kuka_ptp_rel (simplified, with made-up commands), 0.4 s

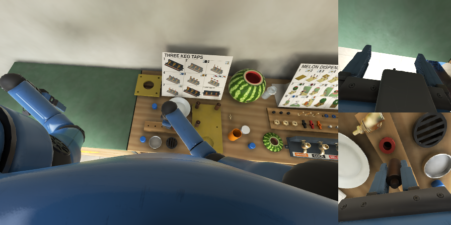R joints -38 8 78 0 -86 -38, 396 35 80, 0 0 -100, -97 23 0, 27. L joints 55 27 79 0 -106 -55, 375 637 238, 0 0 -100, 0 -100 0, 94. Torso joints 832. Base. Camera 90 6 954, 40 4 -91, 9 -100 0

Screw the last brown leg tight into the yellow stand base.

R: PTP_REL {A1 6.84, A2 0.39, A3 7.13, A4 0.84, A5 -7.97, A6 -26.39}
R: GRIP(22.6)
L: PTP_REL {A1 -0.05, A2 0.01, A3 -0.02, A4 -0.03, A5 0.00, A6 0.05}
